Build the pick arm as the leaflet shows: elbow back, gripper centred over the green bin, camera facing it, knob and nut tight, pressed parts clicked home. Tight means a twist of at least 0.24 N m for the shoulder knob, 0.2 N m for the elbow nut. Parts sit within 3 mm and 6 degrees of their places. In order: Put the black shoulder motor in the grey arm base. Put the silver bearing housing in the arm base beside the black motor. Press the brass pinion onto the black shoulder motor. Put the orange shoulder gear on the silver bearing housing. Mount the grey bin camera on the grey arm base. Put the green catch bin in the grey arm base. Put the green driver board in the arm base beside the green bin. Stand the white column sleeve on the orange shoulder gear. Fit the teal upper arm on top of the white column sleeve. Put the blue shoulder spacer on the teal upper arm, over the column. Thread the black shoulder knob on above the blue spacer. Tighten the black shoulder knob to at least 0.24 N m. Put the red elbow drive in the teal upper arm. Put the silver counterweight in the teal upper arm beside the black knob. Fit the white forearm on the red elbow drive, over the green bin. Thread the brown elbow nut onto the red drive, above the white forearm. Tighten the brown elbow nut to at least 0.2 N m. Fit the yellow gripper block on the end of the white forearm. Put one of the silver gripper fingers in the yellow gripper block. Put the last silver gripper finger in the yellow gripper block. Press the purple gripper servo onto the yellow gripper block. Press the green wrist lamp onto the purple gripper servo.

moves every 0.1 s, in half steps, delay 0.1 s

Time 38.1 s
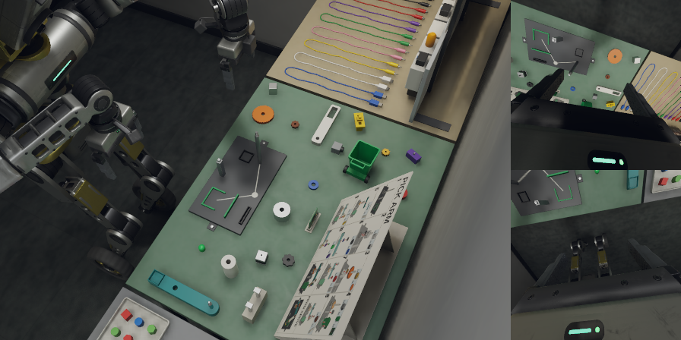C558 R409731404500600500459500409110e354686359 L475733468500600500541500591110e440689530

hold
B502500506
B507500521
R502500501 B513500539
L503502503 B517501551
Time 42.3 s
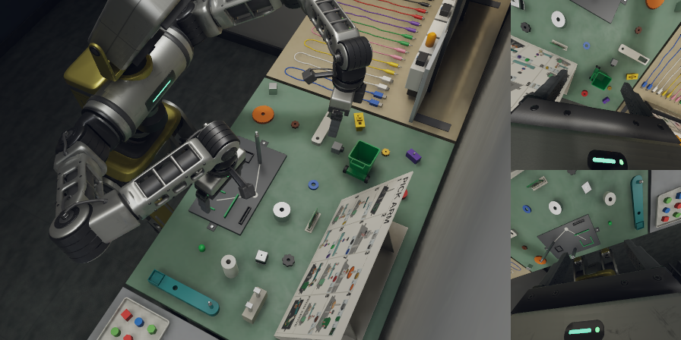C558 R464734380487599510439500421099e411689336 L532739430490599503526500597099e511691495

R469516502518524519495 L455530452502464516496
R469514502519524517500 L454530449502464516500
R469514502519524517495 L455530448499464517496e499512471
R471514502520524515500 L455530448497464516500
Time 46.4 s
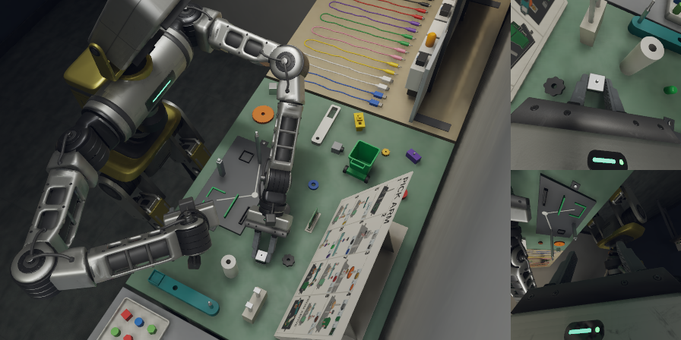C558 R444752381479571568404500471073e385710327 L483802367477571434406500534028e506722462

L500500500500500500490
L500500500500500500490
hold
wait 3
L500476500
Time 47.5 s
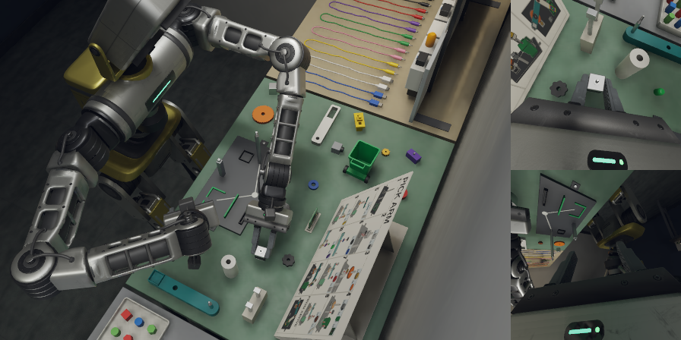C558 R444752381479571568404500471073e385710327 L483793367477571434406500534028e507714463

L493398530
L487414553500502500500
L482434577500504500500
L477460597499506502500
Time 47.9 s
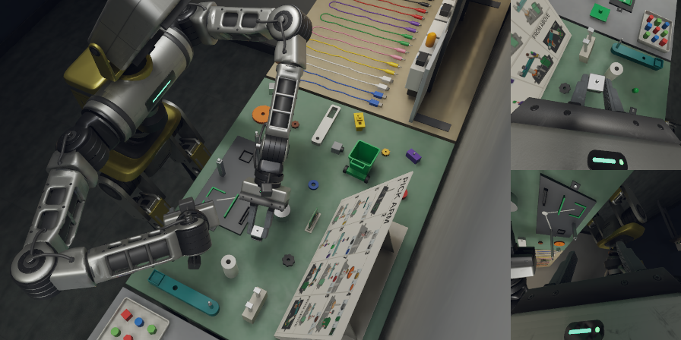C558 R444752381479571568404500471073e385710327 L482773371477571433406501533028e507696471

L478480606
L476494610502504501500
L476498610502506501500
L476500610500506500500
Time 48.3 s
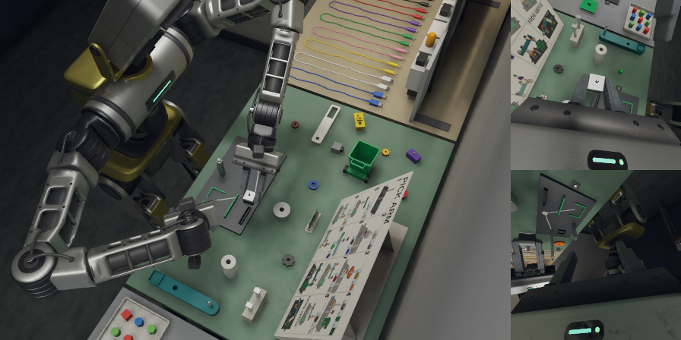C558 R444752381479571568404500471073e385710327 L477766395474571434407500536028e506683487

L480500611500506500500
L483498613500506500500
L488498613502508501500e499534637
L491500610502508501500e493564656
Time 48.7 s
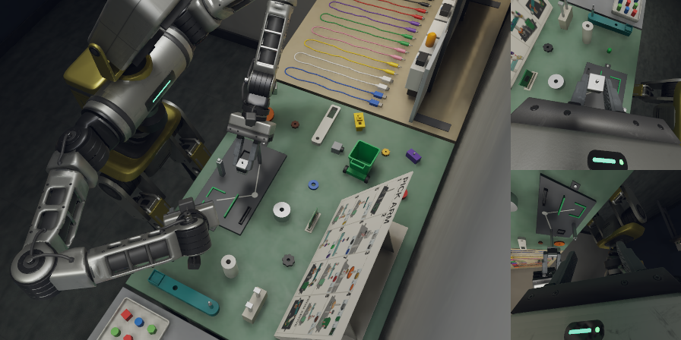C558 R444752381479571568404500471073e385710327 L473765418472571435408501540028e505679507

L497502601502508501500e479586657
L500504565500506500500
L500502526
hold
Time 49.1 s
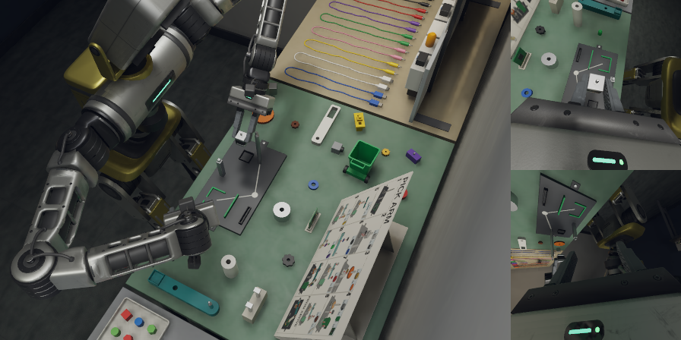C558 R444752382479571568404500471073e385710327 L472764438469570436410500544028e501693536

hold
hold
L498502514500508500500
L495504526500514500500e489546539
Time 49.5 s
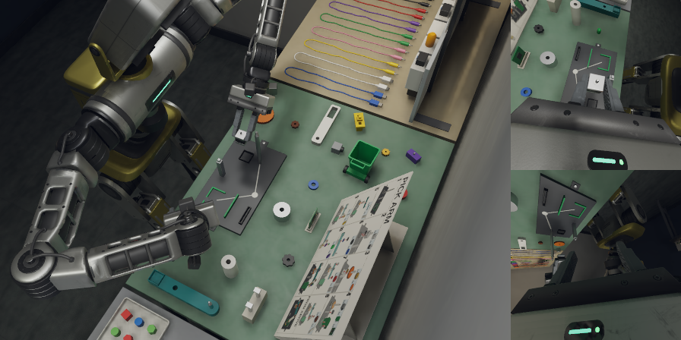C558 R444752381479571568404500471073e385710327 L472765438468571437411500545028e501693536

L494516534500514500500e487558545
L495536537500512500500e487560536
L500566530500502500500e491562525
L506592520500492500500e500562515
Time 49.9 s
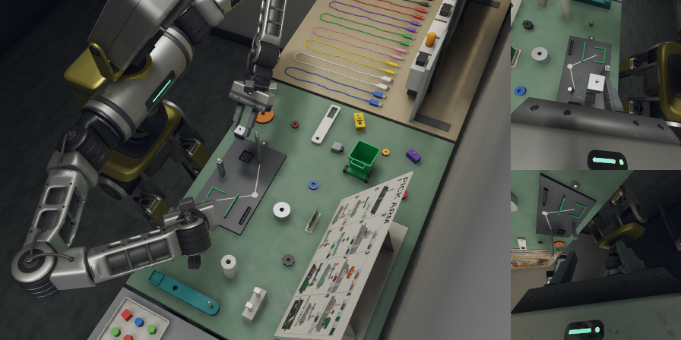C558 R444752381479571568404500471073e385710327 L471769445463571440415500553028e499704545

L505600513502490501500e507562503
Re500498500 L503594508502492501500e509558495
L502572505500494500500e505544493
L501548503e502530495
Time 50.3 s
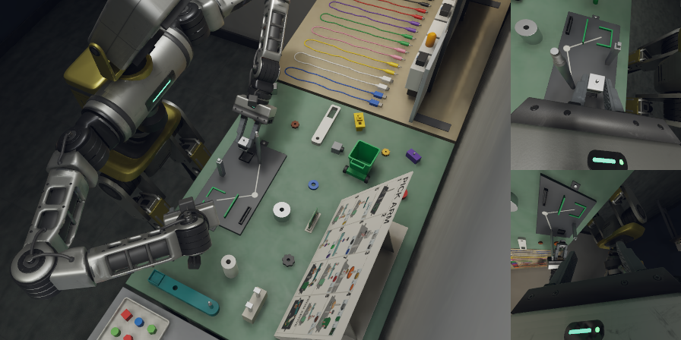C558 R444752381479571568404500471073e385710327 L472789448465571439413500549028e500717546

L499524502e502516496
Le501504498
hold
hold
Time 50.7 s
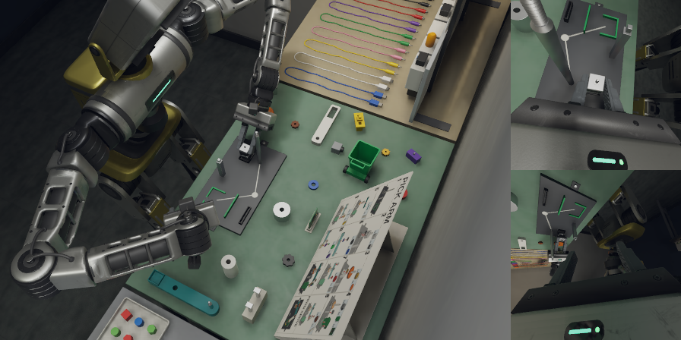C558 R444752381479571568404500471073e385710327 L472795448466571438412500548028e500722545

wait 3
L501504498
L502510496e501512498
L501514498
L500516500
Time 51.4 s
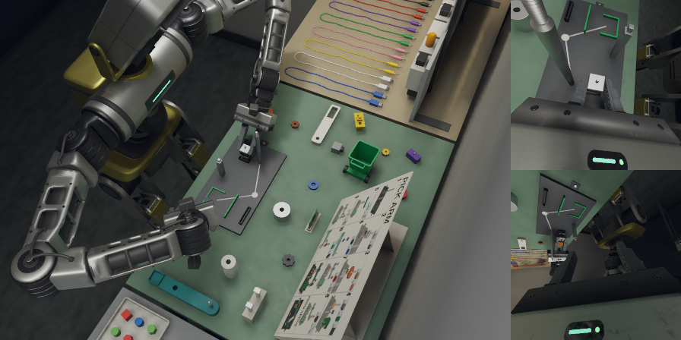C558 R444752381479571568404500471073e385709327 L472796448466571438412500548028e500722544

L500516500498500499500e499514497
L500514500e497514501
L500508500e497510501
L500502500
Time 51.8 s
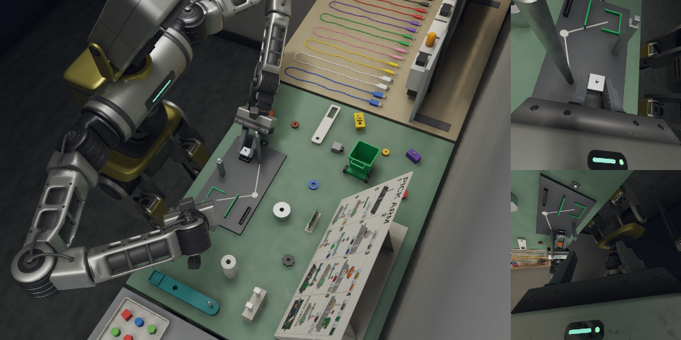C558 R444752381479571568404500471073e385709327 L472799448466571438412500548028e500725544

hold
hold
L500502500500500500512
hold
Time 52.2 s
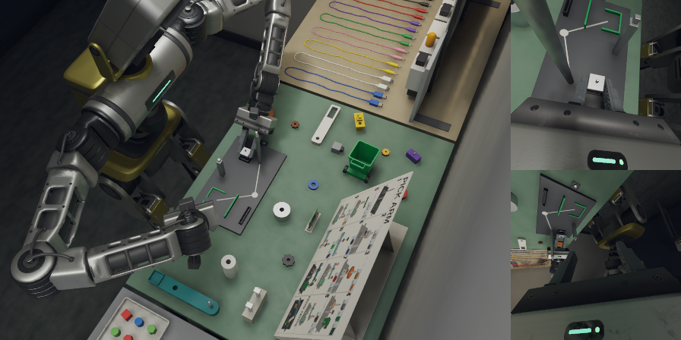C558 R444752381479571568404500471073e385709327 L472800448467570437412500548028e500726544

hold
hold
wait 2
R518510508 L500476500
R539522515 L501450503500500500503
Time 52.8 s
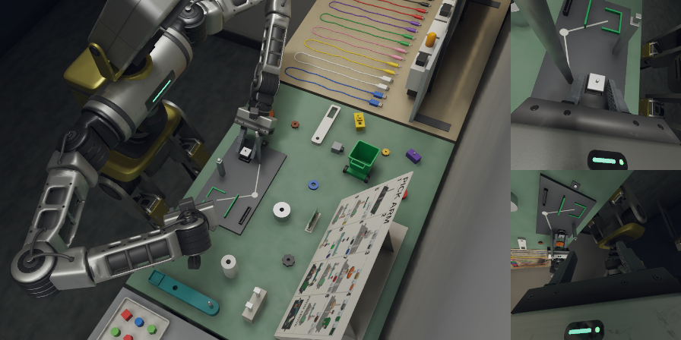C558 R444752381479571568404500471073e385709327 L472800448466571438412500548040e500726544

R562532523 L507434523497494501500
R575540528 L512436547492490503500
R583544534e592504514 L520476570489486506500
R587546536e591506520 L532518582486482507503
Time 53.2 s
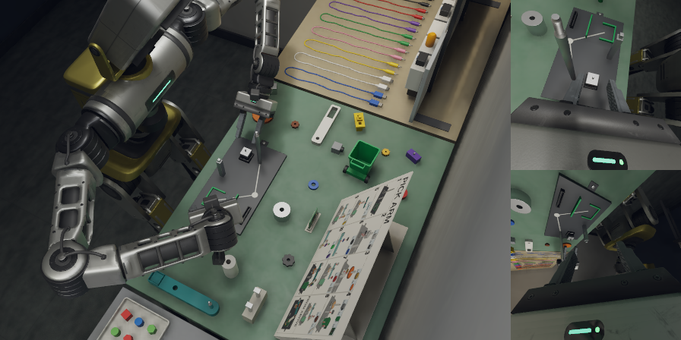C558 R458759387479571568404499471073e399710328 L474787455469568433410501543043e490722555

R588546534 L560534572486474507500
R588546534 L587526551489470504500
R588548534 L608510519496470500500
R588550534 L614494493502470501500
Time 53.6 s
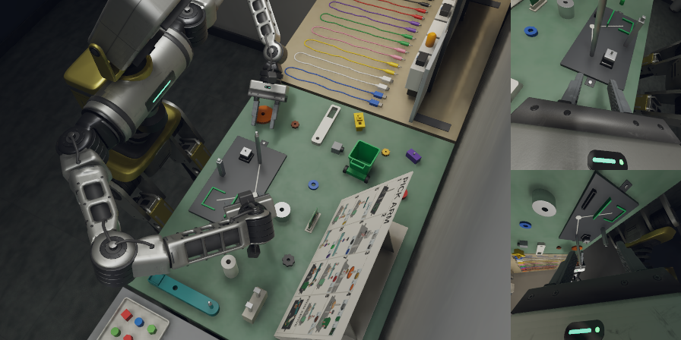C558 R476769394479570568404499470073e419713334 L488792468480561423403500525046e474721566

R584552532 L617484477504472500500
R579558530 L614480474504472500500
R560566522e556536551 L613478471505472498500
R539570515 L613478471505474498500e550496465
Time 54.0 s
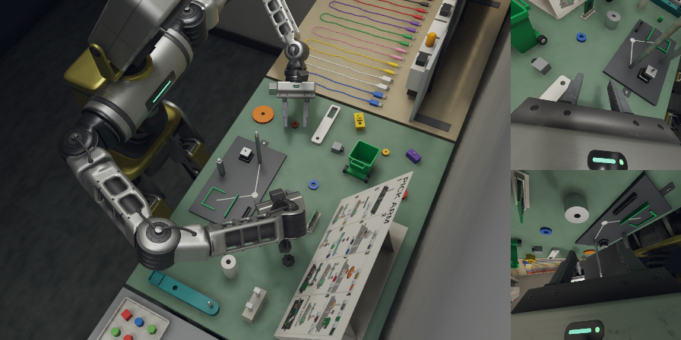C558 R493781401478570568404499470073e436721345 L513789463496563422400499504046e481721562

R519558506 L612478468504474500500e549500463
R508544501 L613480471506472501500
R504520500 L612478473506472501500
L612478473504474500500
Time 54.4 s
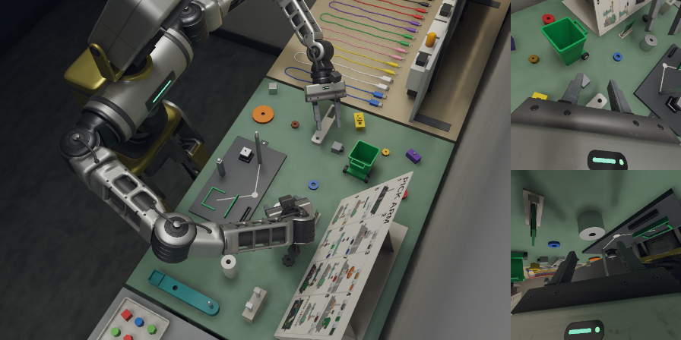C558 R497791402479570568404499471073e442728351 L534785458509566425401500488046e492721554

L612478473504474500500
R499500497500502500500 L612482473506472501500
L610494474506472501500
L604512476504474500500e545498428
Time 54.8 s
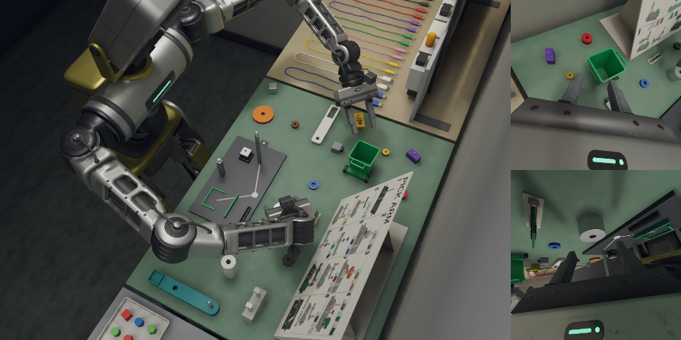C558 R497792402480571568404500472073e442729351 L561780451524569432406499466046e502719542

L582542482504480500500e536512433
L553566488504488502500e527530444
L526566496502494501500e512532468
L511550500
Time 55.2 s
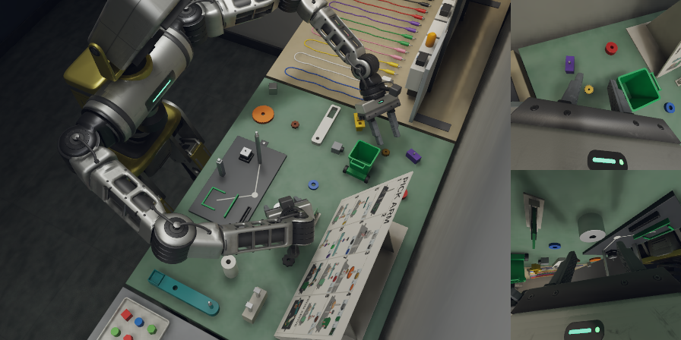C558 R497792402480571568404500472073e442729351 L576789447531571437411499455046e510721529

L501528503
hold
hold
hold
L500500500
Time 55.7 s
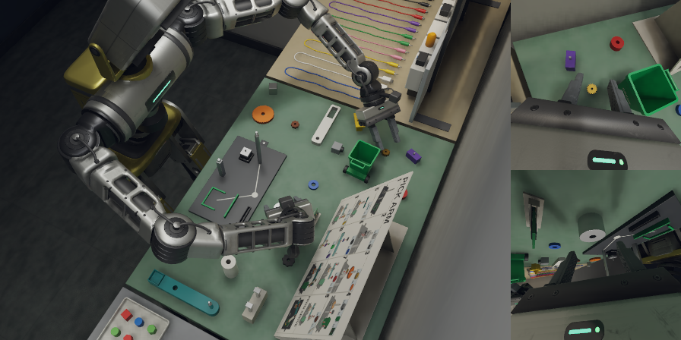C558 R497792402480571568404500472073e442729351 L576794447532571437411500454046e511725526

R500502500
R501516503
R501532503500498500500
R501540503
R500538500
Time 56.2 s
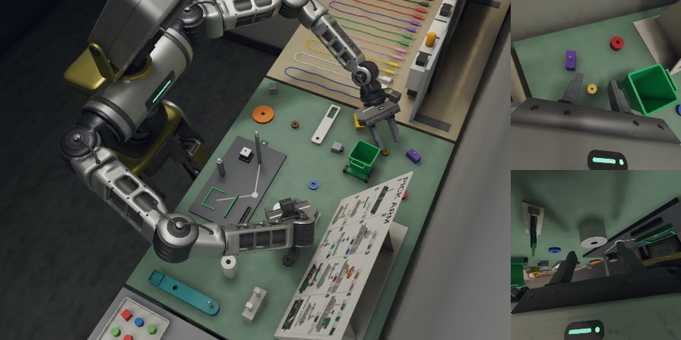C558 R497796402479571568404500471073e443731352 L576794447532571437411500454046e511725526

R500530500
R500522500
hold
R500504500
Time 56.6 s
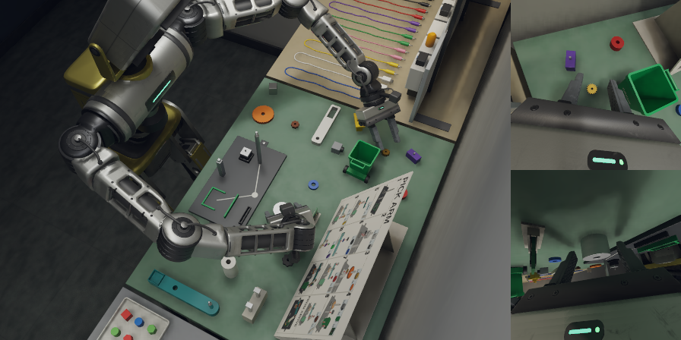C558 R497802402479570568404500471073e443735354 L576794447532571437411500454046e511725526

hold
R500500500500500500460
R500500500500500500460
R500498500500500500460
R500500500500500500460
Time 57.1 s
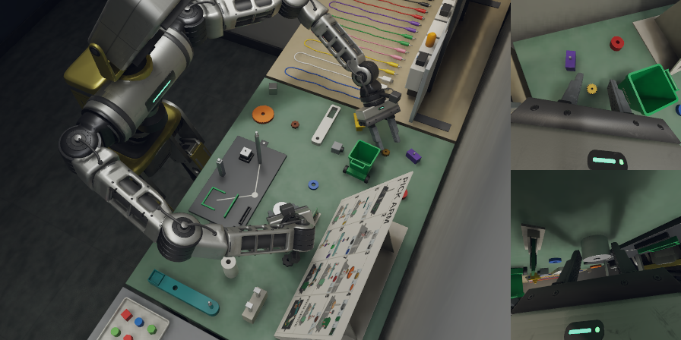C558 R497802402479571568404500471047e443735354 L576794447532571437411500454046e511725526

R500500500500500500490
R500500500500500500490
R500500500500500500490
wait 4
R500478500
R499454502e496466485
R499426508
